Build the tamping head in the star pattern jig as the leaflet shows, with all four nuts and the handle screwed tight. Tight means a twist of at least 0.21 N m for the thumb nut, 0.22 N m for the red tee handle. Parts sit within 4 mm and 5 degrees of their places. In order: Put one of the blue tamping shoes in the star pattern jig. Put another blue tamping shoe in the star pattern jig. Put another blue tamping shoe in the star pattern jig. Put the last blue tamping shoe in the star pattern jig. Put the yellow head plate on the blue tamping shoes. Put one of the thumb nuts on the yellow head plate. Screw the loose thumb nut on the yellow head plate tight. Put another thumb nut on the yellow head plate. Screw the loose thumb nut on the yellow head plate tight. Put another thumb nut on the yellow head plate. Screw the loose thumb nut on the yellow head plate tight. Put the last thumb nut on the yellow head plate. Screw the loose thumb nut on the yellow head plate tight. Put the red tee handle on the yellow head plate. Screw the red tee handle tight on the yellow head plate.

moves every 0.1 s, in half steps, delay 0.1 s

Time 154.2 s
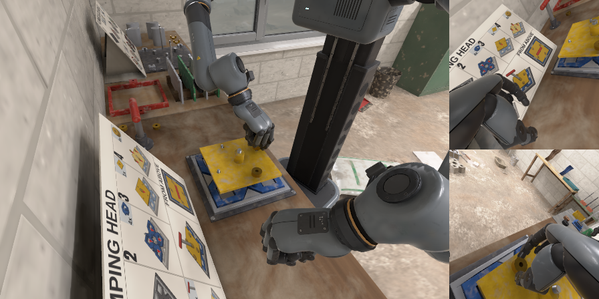C542 R526616387499600502567503426009t515529623i525564624m506545564r487542557e484527475 L530602300501600501597499477024t517481624i526426625m506456575r487459566e611527349

R507502505499556498500
R509502505502552499500
R505500506502550499500
R502500506501550502500t508516496r500501500
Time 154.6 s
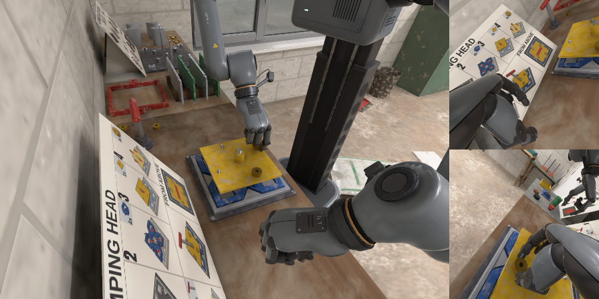C542 R527616387502600502527501404009t514528623i525563624m506545563r486542556e492501460 L530602300501600501597499477024t517481624i526426625m506456575r487459566e611527348

R501500504500550503500e569454445
R499500506500548503500e534480473
R501500507501560502500e545482470
R502502506501578502500e560484463
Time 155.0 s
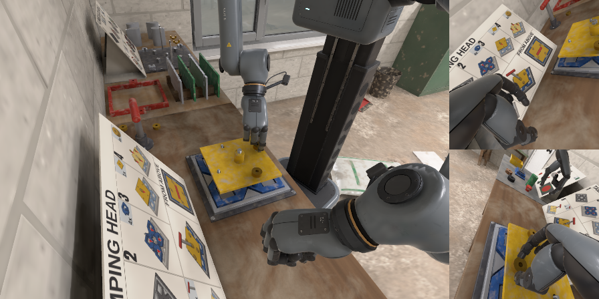C542 R527616387502600501490502400009t516528623i525564624m506545563r486543556e506489448 L530602300501600501597499477024t517481624i526426625m506456575r487459566e610527349

R504500505500588503500e546498468
R505500503500592503500e515522480
R504502505501596504500e484552492
R504502505502600503500e463582501
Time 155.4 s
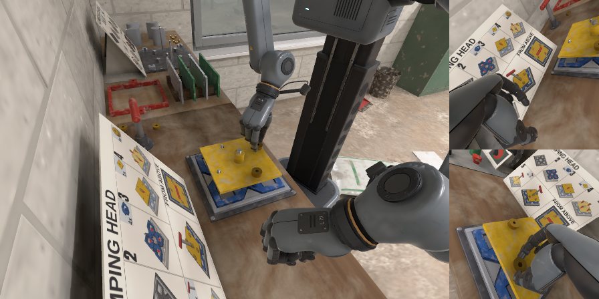C542 R527616387503600500439502420010t516528623i525564624m506545563r486543556e514490442 L530602300501600501597499477024t517481624i526426625m506456575r487459566e611527349

R504502505503606500500e464604503
R507502502503606500500e472622507
R507500502503596500500e488616507
R504500502503558500500
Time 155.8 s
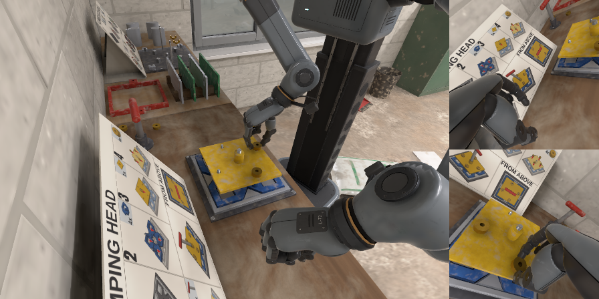C542 R528616387502600498401502486010t517528623i525564624m506545563r486543556e506511443 L530602300501600501597499477024t517481624i526426625m506456575r487459566e611527348

hold
hold
hold
R503500500500494500500t503511497i499488496
